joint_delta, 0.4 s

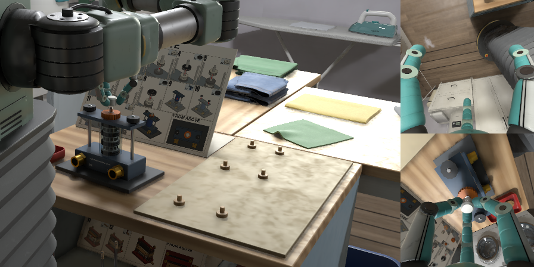R joints 95 31 -90 96 -123 111 111, 518 -139 1044, 0 0 -100, -14 99 0, 17, tips 0 -17 146, 15 9 147, -12 7 146. L joints 113 59 -83 125 -113 131 -69, 360 276 1176, 0 0 -100, 0 -100 0, 142, tips 0 82 147, 71 -41 147, -71 -41 147. Torso joints 422. Base. Camera -762 -519 1429, 94 12 -33, 15 -99 7

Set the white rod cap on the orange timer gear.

R495501500503498497503485t499516492i480487488m516490490 B500500500
